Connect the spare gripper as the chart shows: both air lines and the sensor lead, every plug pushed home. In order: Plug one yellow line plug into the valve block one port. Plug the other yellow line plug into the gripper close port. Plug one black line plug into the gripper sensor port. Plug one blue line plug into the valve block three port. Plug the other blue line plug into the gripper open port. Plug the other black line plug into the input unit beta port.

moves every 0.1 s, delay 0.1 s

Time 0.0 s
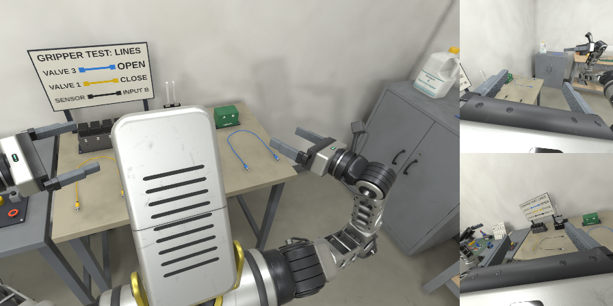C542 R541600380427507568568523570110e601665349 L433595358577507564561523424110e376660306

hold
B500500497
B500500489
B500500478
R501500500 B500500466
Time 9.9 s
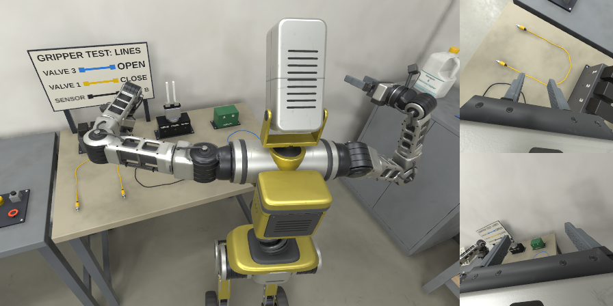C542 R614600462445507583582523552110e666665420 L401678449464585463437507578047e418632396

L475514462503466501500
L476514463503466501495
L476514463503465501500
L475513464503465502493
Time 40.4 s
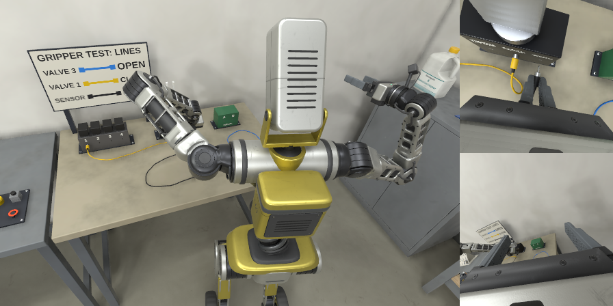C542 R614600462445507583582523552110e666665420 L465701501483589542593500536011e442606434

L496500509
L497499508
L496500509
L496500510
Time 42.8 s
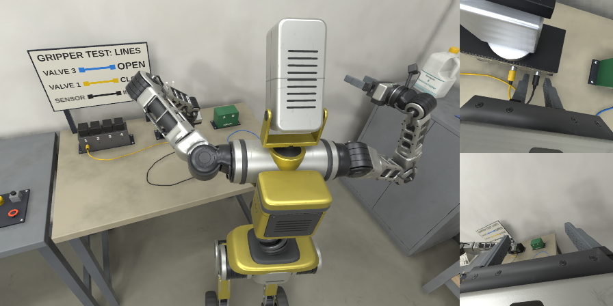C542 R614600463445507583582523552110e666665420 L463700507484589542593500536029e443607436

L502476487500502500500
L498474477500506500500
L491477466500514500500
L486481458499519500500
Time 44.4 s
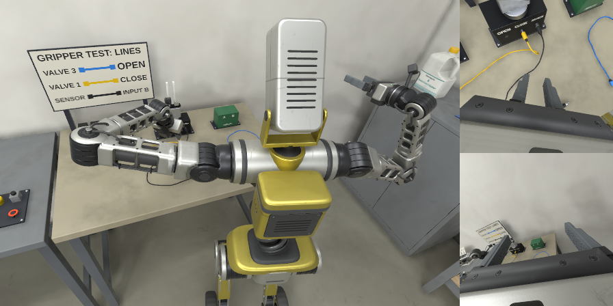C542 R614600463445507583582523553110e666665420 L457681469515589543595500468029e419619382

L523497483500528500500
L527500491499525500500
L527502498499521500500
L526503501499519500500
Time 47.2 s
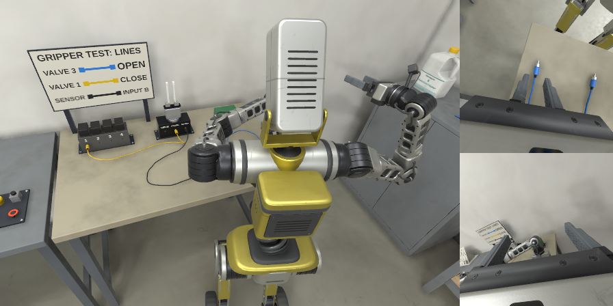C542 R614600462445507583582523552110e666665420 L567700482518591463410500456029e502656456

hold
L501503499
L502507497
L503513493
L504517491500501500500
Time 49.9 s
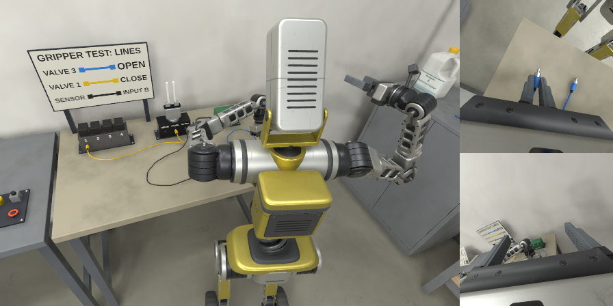C542 R614600462445507583582523553110e666665420 L553698476527591468422501438011e483662454

L449499496500473500500
L448500496500473500500
L449500496501473499500
L448500496501473499500
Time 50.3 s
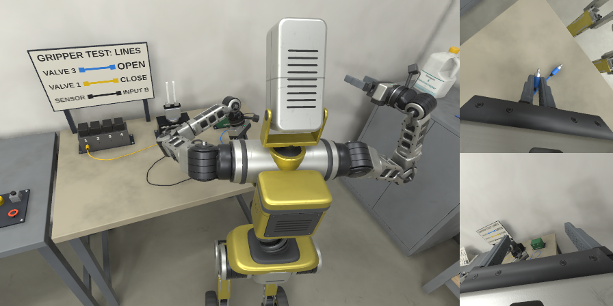C542 R614600462445507583582523553110e665665420 L533698474537591481449502414011e457667443

L447499497500473500500
L447499497500473500500
L447500497501473500500
L447500497501472500500
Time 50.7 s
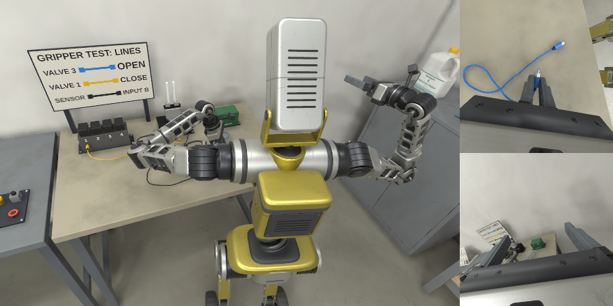C542 R614600463445507583582523553110e666665420 L510698473542591499489504401011e437665424

L446500497500472500500
L445500497500473501500
L445500497501473501500
L445500496501473501500
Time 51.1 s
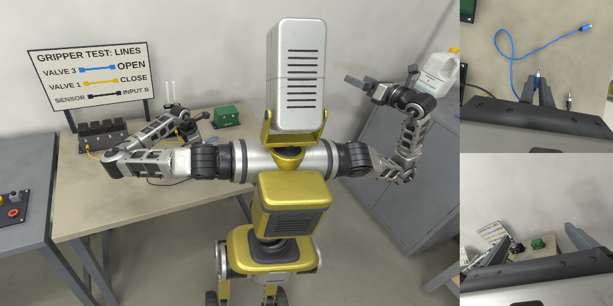C542 R614600462445507583582523553110e666665420 L483698472537591519536505407011e423655404

L444499496501473501500
L444499496501472501500
L444500496501472501500
L444500495501473501500
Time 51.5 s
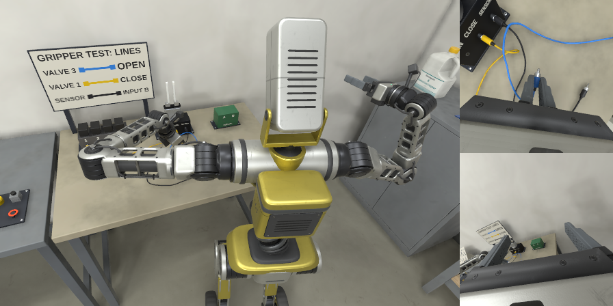C542 R614600462445507583582523553110e666665420 L458697470525591534572507431011e417638387

L444500495500473501500
L443499495500472501500
L443500494500472501500
L443500493500473501500
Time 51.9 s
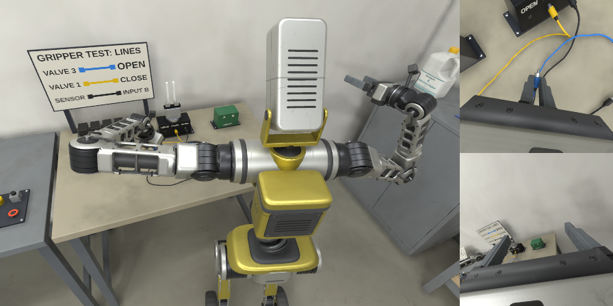C542 R614600462445507583582523552110e666665420 L433697468507591542594508466011e418624378

L443499493500473502500
L443499493500472502500
L445500493500473501500
L449502495500475501500
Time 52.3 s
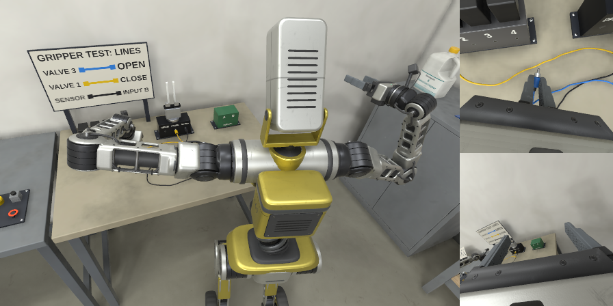C542 R614600462445507583582523552110e666665420 L407697465488591541599510508011e419619376

L456504498500479502500
L469507503500486501500
L481509507500492501500
L490509508
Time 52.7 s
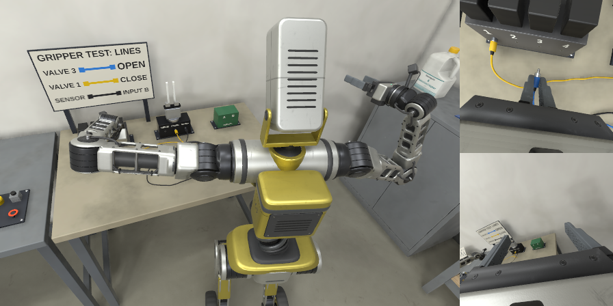C542 R614600462445507583582523553110e666665420 L390699465477590536593510535011e418623379

L495507507
L498504504500500500500
hold
hold
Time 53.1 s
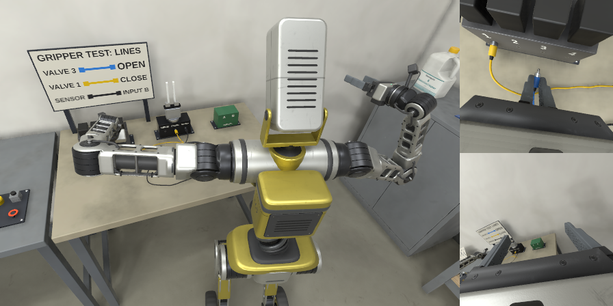C542 R614600462445507583582523552110e666665420 L388702468476590535593511536011e418629381

hold
L499500502
L498500506
L496500511
L495499514
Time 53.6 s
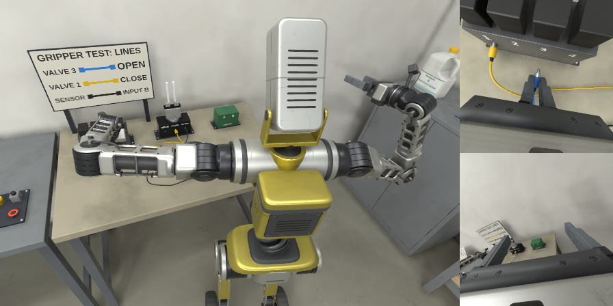C542 R614600462445507583582523552110e666665420 L388702469476590535593511536011e417631382

L495499514
L495500512
L496500510
L497500508
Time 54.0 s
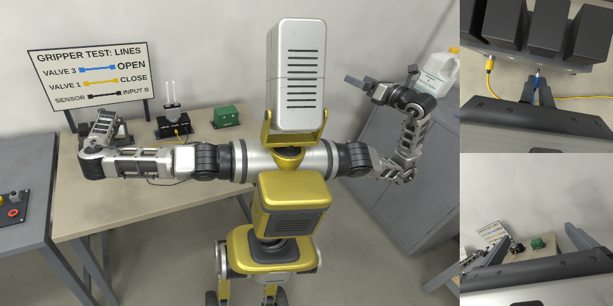C542 R614600462445507583582523552110e666665420 L386702475476590535593511536011e418638387

L497500508
L496500509
L496500509
L496500509
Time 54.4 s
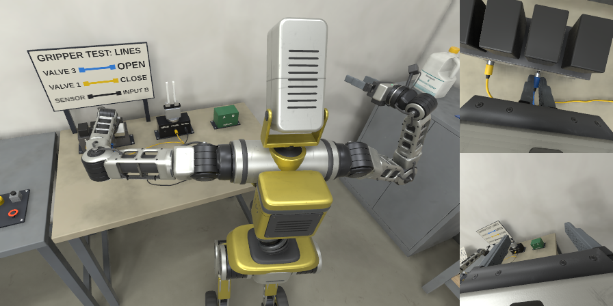C542 R614600462445507583582523553110e666665420 L385702477476591534593511536011e418642389

L497500507
L497500506
hold
hold
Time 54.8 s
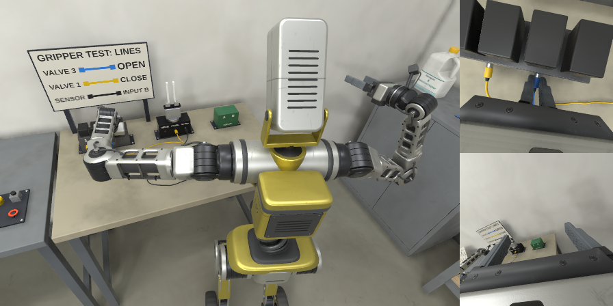C542 R614600462445507583582523553110e666665420 L385702478476591534593511536011e418644391

L498500504
L499500503
L499499501
L500499500
L500499499
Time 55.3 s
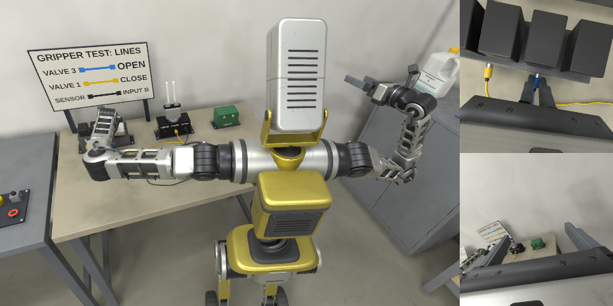C542 R614600462445507583582523552110e666665420 L385702478476591535593511536011e418643390

hold
L501499499
hold
hold
L500500500
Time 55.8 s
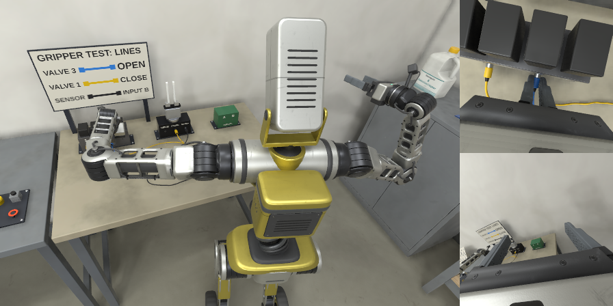C542 R614600463445507583582523552110e666665420 L385702478475590536593511536011e418642389

hold
hold
hold
L500500499500500500519
hold
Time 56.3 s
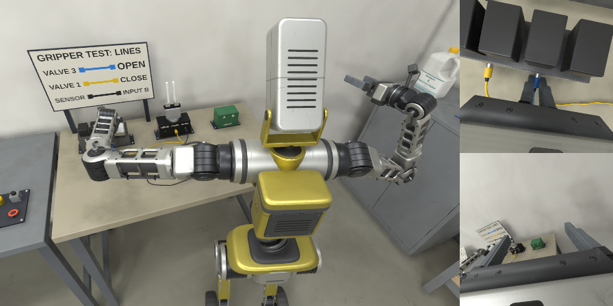C542 R614600462445507583582523552110e666665420 L385702478476590536593511536011e418642389

hold
hold
L500498499
L501493497
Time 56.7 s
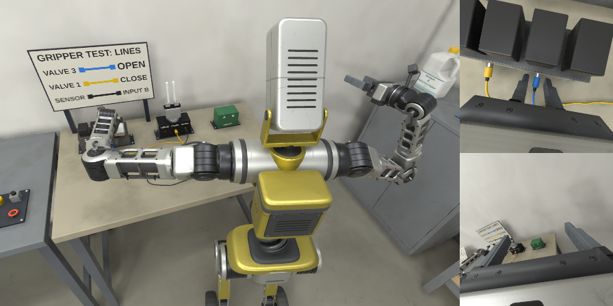C542 R614600462445507583582523552110e666665420 L385702477476590536593511536030e418642389

L504486494
L508479492500502500500
L515477491500506500500
L531483492499513499500
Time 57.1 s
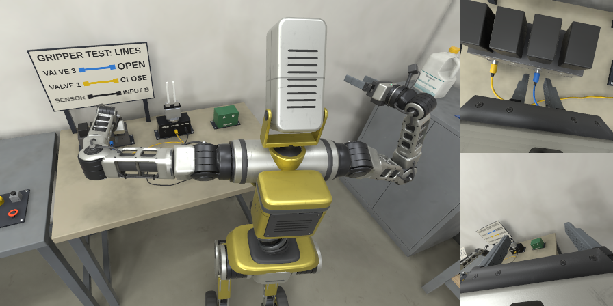C542 R614600463445507583582523552110e666665420 L386697476476590536593511536030e417637386

L545491494499520498500
L555497497500525498500
L561501497500528498500
L563502497499529498500
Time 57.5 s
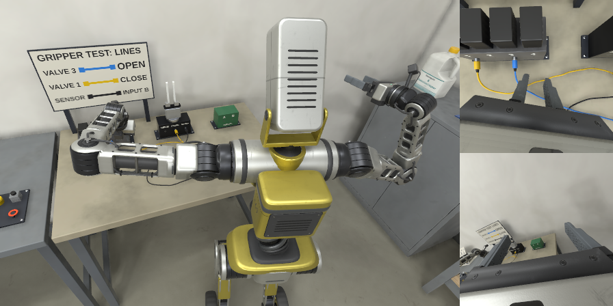C542 R614600462445507583582523552110e666665420 L405691472488591541599510508030e418626380

L563502496499530498500
L563501497499530498500
L562501496499529498500
L563502496499529498500
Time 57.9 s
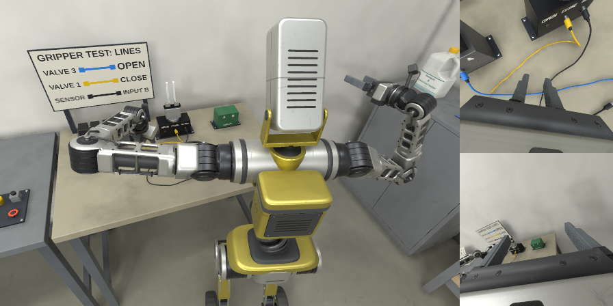C542 R614600462445507583582523552110e666665420 L432691470508591540593508464030e418624379

L562502495499529498500
L561502495498529499500
L561501495498529499500
L561501494499529499500
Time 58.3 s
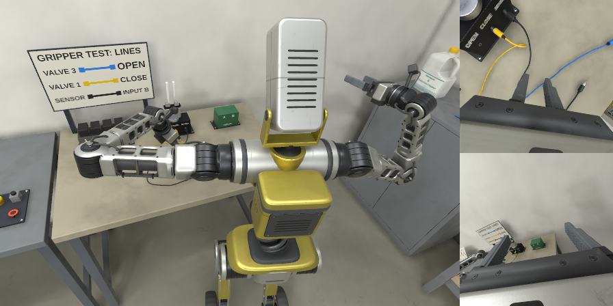C542 R614600462445507583582523552110e666665420 L456692468524592532573505431030e417635385

L561501493499529499500e512542539
L560501494498528499500e516539544
L559501494498528500500
L558502494498528500500
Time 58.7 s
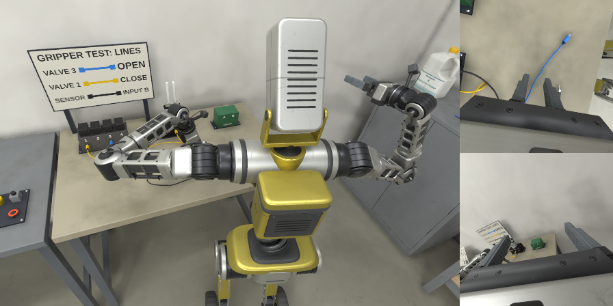C542 R614600462445507583582523552110e666665420 L487693465537592514531502405030e422654401

L553505494499525500500
L542510495499518500500
L530514496499511500500
L517515498500505500500
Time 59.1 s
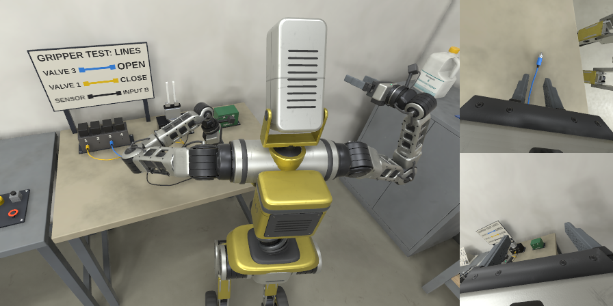C542 R614600463445507583582523552110e666665420 L509695462538592498494500400030e434666420

L508511500
L502506500
L500502500
hold
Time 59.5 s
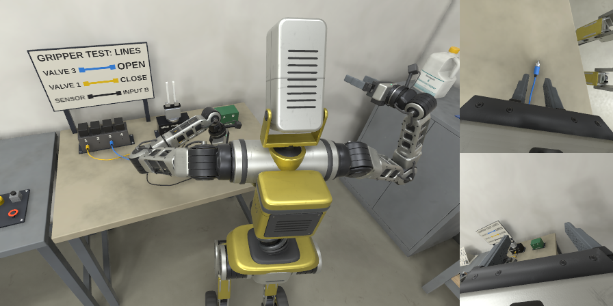C542 R614600462445507583582523552110e666665420 L514700462538592496489500401030e438669422

hold
L502503500
L504508499
L508514499
L510518499
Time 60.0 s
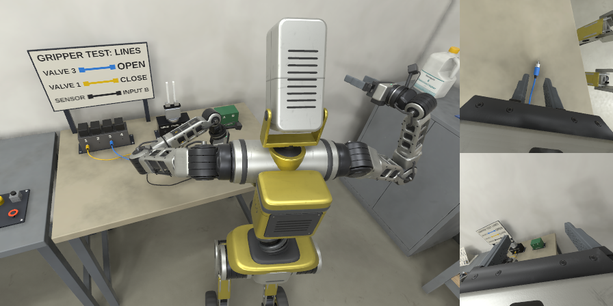C542 R614600462445507583582523552110e666665420 L515702461538592496490500401030e438670422

L510518499
L508516499
L505511500
L503507500
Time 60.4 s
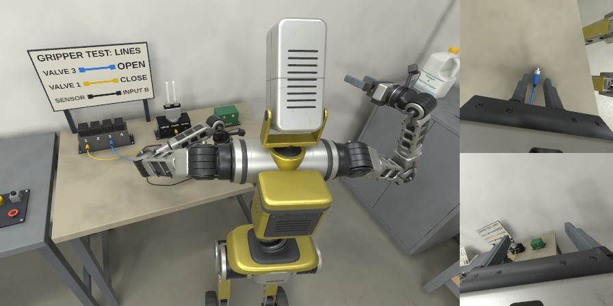C542 R614600462445507583582523552110e666665420 L519709461538592496490500401030e441674422

L502504500
hold
hold
L500500500500499500470
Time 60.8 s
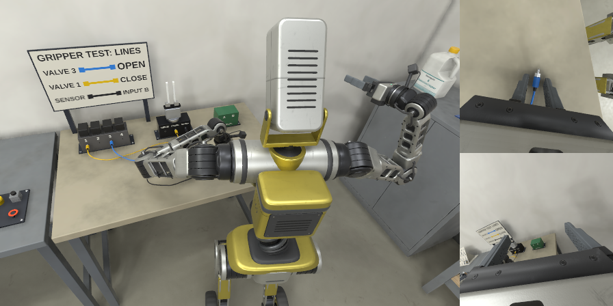C542 R614600462445507583582523552110e666665420 L520711461538592496490500401030e442675422

hold
hold
hold
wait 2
L498495500
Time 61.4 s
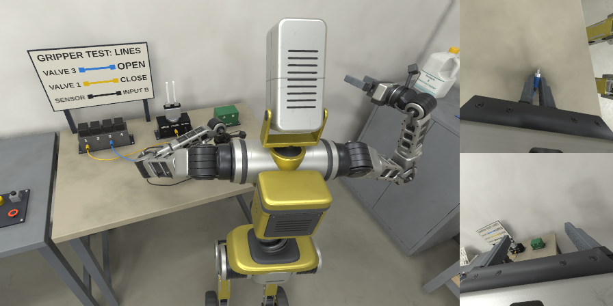C542 R614600462445507583582523552110e666665420 L520711461538592496491500400011e441675422

L495489501
L492481503
L488476504500498500500
L482476506500492500500
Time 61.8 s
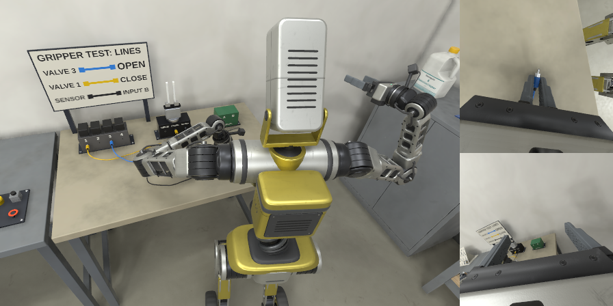C542 R614600462445507583582523552110e666665420 L518707462538592497491500400011e440672422

L476482508499485500500
L470489511499476500500
L465495512500470500500
L461497513501467500500
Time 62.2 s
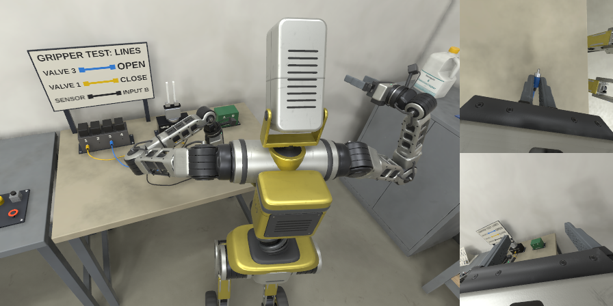C542 R614600462445507583582523553110e666665420 L510699465538592503508500400011e434667418

L459498514500465500500
L459499514500464500500
L458500513500464500500
L458499513500465500500
